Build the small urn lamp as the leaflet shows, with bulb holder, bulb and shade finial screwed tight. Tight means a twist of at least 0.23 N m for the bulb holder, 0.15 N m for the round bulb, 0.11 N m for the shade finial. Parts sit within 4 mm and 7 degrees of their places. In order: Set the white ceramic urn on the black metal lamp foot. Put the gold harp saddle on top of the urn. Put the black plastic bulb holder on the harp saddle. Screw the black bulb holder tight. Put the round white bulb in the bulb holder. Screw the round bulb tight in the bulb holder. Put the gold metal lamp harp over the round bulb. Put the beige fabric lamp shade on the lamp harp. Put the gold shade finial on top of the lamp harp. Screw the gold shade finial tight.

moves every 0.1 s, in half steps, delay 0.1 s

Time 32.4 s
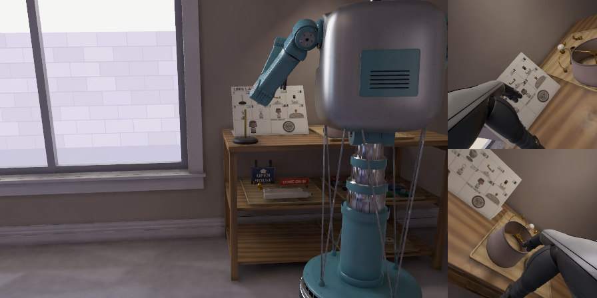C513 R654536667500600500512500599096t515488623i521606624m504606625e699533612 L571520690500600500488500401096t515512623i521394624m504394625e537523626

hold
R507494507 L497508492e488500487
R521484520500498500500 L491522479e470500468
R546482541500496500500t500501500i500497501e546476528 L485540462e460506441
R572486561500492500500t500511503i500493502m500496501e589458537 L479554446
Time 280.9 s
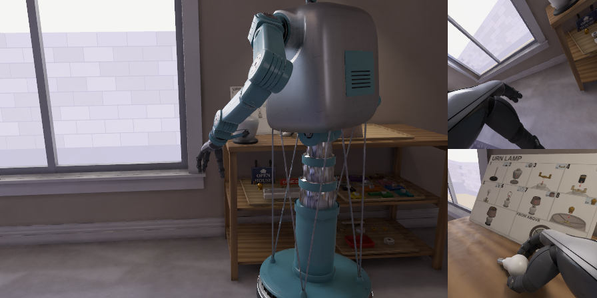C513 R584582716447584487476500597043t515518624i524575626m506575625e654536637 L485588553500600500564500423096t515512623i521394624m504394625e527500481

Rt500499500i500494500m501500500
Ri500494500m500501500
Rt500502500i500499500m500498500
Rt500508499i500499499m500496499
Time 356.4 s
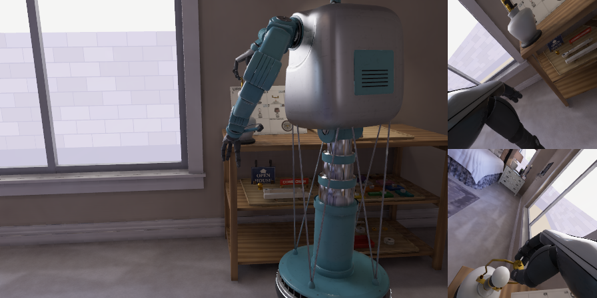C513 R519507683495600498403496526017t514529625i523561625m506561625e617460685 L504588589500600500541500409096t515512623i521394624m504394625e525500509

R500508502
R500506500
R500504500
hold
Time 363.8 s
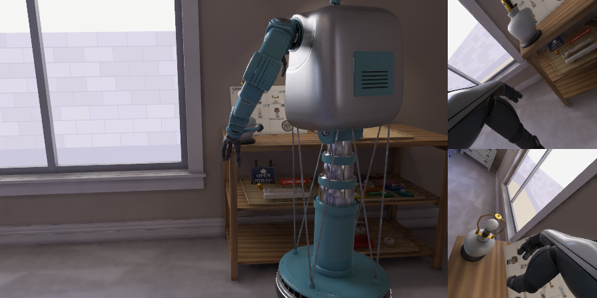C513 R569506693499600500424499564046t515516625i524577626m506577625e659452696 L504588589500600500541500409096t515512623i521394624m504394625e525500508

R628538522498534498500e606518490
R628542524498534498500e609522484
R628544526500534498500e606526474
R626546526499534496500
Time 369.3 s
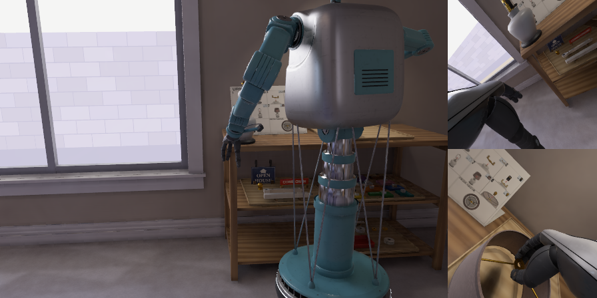C513 R654548708500600500494500600018t515529624i524562626m507563626e720472663 L504588590500600500541500409096t515512623i521394624m504394625e525500509

hold
R498480500
R492456499
R471428496500490500500
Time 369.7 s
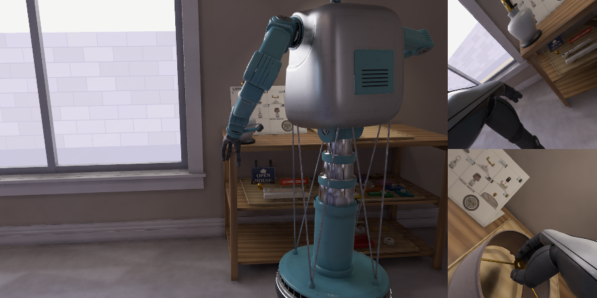C513 R653544708500600500494500600018t515529624i524562626m507563626e721471663 L504588590500600500541500409096t515512623i521394624m504394625e525500509

R450410490500478500500
R430402489500470500500
R416402487500466500500
R403408482500464500500
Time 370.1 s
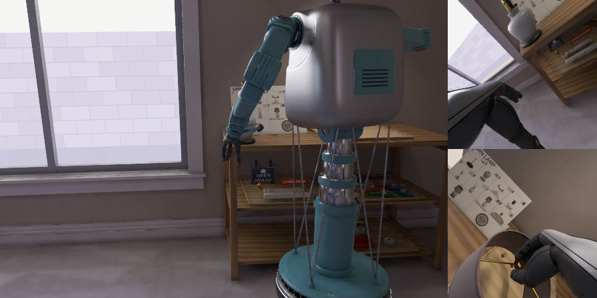C513 R640525705500600500475500597018t515529624i524562626m507562626e718468667 L504588589500600500541500409096t515512623i521394624m504394625e525500509

R397416481500464500500e438468568
R393422480498464500500
R391426482498466500500
R389432480500466500500
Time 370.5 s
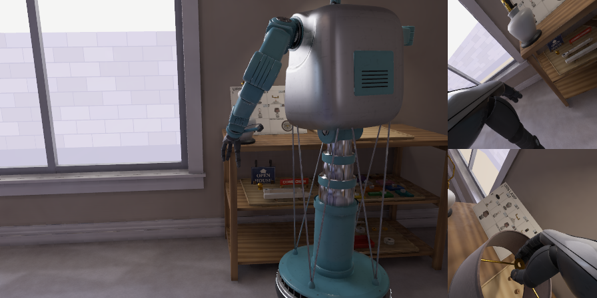C513 R617508701501600499451501587018t515529624i524562626m507562626e703461682 L504588590500600500541500409096t515512623i521394624m504394625e525500508

R387436480500464502500
R384438479500464502500
R384438479500466502500e402458535
R384440477500466502500e398460525
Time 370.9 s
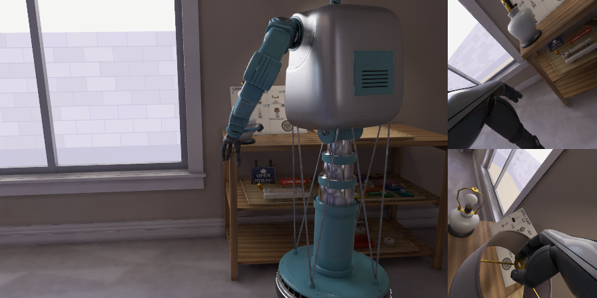C513 R593495697501600500430501572018t515529624i524562626m507562626e683453691 L504588590500600500541499409096t515512623i521394624m504394625e525500509

R382442477500464502500e395464518
R380446477500464500500e393472512
R378444479500466502500e392474504
R378450479500466502500e391480496
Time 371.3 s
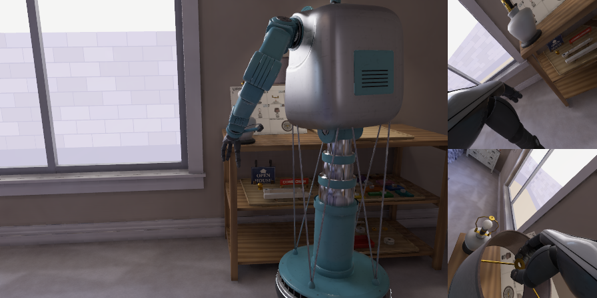C513 R568483692501600499414501551018t515530624i524562626m507562626e660446694 L503588590500600500541499409096t515512623i521394624m504394625e525500509

R380460479500464502500e390486488
R378468479500464502500
R379470481500466502500
R376478480500468502500
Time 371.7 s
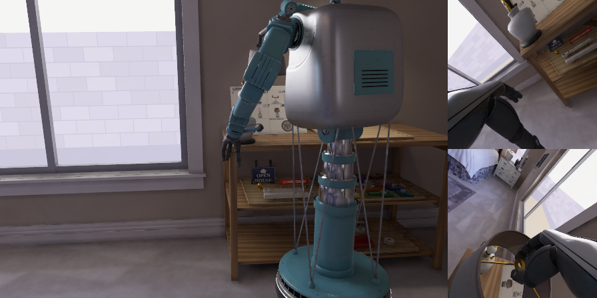C513 R542475688501600499404501528017t515530624i524562626m507562626e635444690 L504588590500600500541500409096t515512623i521394624m504394625e525500509

R378496479500470502500e384502448
R401534483500482502500e413508455
R432570489e446524475
R467598498502500502500e480546501
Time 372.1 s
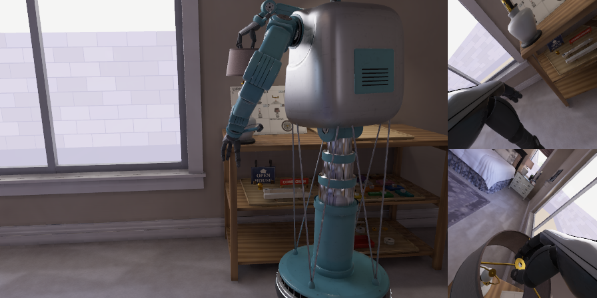C513 R521481683501600499401501513017t515530624i524561626m507562626e616446681 L503589589500600500541500409096t515512623i521394624m504394625e525500509

R491602505e500548514
R501600504e509554519
R500586498e506550513
R501570496
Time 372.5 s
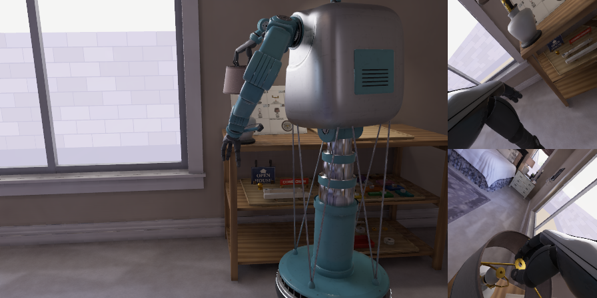C513 R520501684500600500401501514017t515530624i524561626m507562626e616457684 L504589589500600500541500409096t515512623i521394624m504394625e525500509

R504542498
R504524498
R500512500
hold
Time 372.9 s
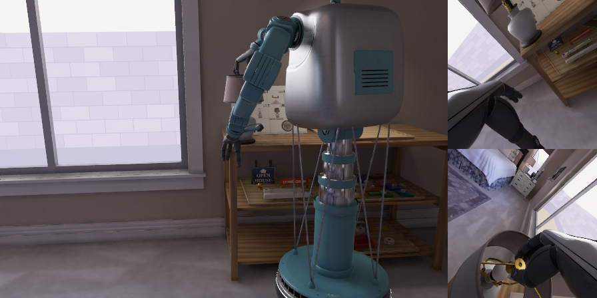C513 R520508683500600500401500514017t515530624i524561626m507562626e616461685 L504588589500600500541500409096t515512623i521394624m504394625e525500509

R500502500
hold
hold
hold
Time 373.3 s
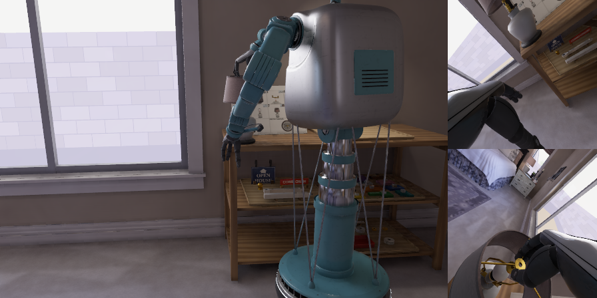C513 R520508683500600500401500514017t515530624i524561626m507562626e616461685 L504588590500600500541500409096t515512623i521394624m504394625e525500509

R500502498
R501504496
R503504494
R503504494
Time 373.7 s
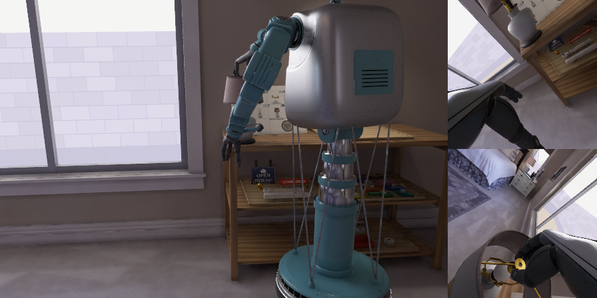C513 R520509683500600500401500514017t515530624i524561626m507562626e617461685 L504588590500600500541500409096t515512623i521394624m504394625e525500509

R501506494
R499506496
R500504498
R500502498
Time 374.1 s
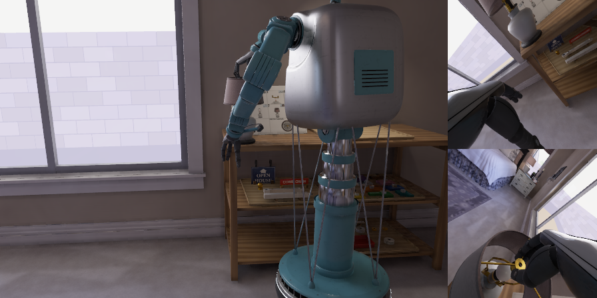C513 R520510682500600500401500514017t515530624i524561626m507562626e617461685 L504588589500600500541500409096t515512623i521394624m504394625e525500509

R500502500
hold
hold
hold
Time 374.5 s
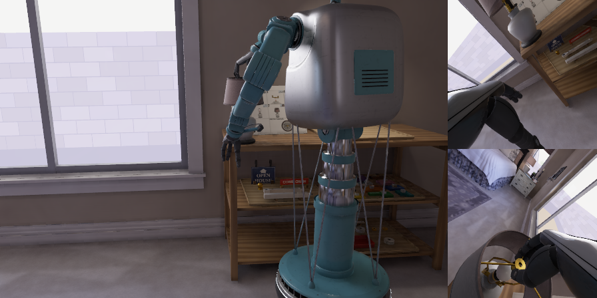C513 R520510682500600500401500514017t515530624i524561626m507562625e617462685 L504588589500600500541500409096t515512623i521394624m504394625e525500509

hold
hold
R498502502
R498504502
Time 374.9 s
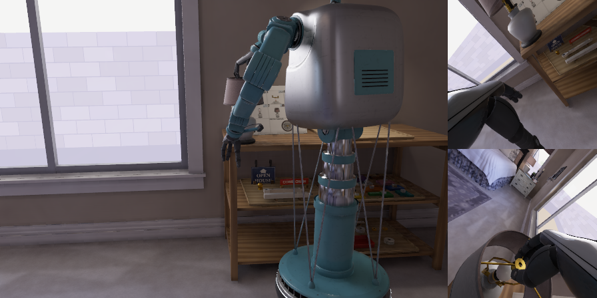C513 R520510682500600500401500514017t515530624i524561626m507562625e617462685 L504588589500600500541500409096t515512623i521394624m504394625e525500509

R500506500
R500506500
R500508500
hold
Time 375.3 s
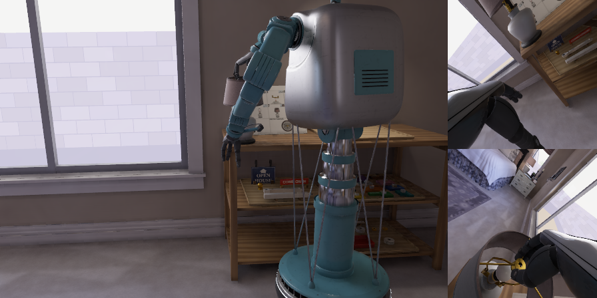C513 R520510682500600500401500514016t515530624i524561626m507561624e616462685 L504588589500600500541500409096t515512623i521394624m504394625e525500509

hold
hold
hold
R502506500
